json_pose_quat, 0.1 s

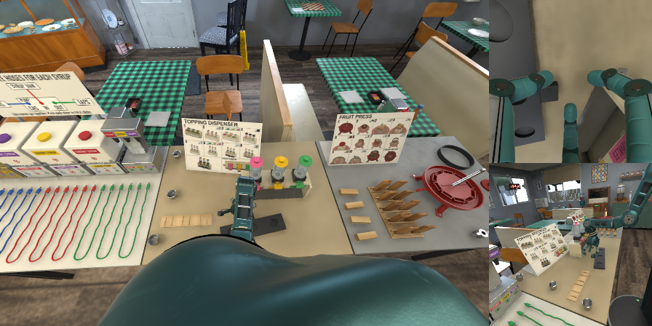R 398 -159 58, 23 -12 -97, 75 -61 25, 50, tips 0 -33 152, 29 17 152, -29 17 152. Base. Head -25 55. Camera 95 -31 923, 52 -24 -82, -42 -91 0
{"arm": {"position": [0.398, -0.159, 0.058], "rotation": [0.103, 0.894, 0.430, 0.080], "gripper": 0.050, "thumb": [0.000, -0.033, 0.152], "index": [0.029, 0.017, 0.152], "middle": [-0.029, 0.017, 0.152]}, "base": [0.000, 0.000, 0.000], "head": [-0.438, 0.959]}

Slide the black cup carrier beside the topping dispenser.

{"arm": {"position": [0.393, -0.168, 0.057], "rotation": [0.085, 0.926, 0.361, 0.075], "gripper": 0.051, "thumb": [0.000, -0.034, 0.152], "index": [0.029, 0.016, 0.152]}}
